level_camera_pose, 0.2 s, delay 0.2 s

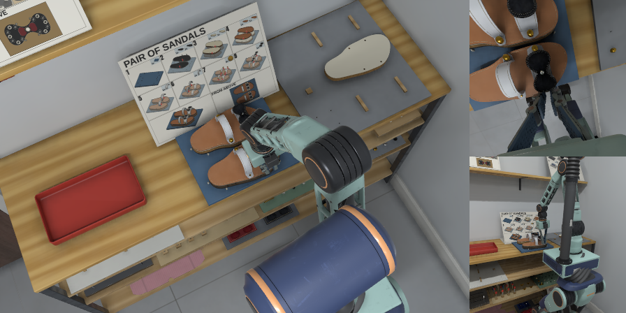R 30 1360 554, 11 99 5, 89 -12 44, 12. Base. Camera 1428, -5 92 40, 100 5 0
R508840389511599505589488544012 B500500500

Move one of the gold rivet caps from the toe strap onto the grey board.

R507841388516598508588482543006
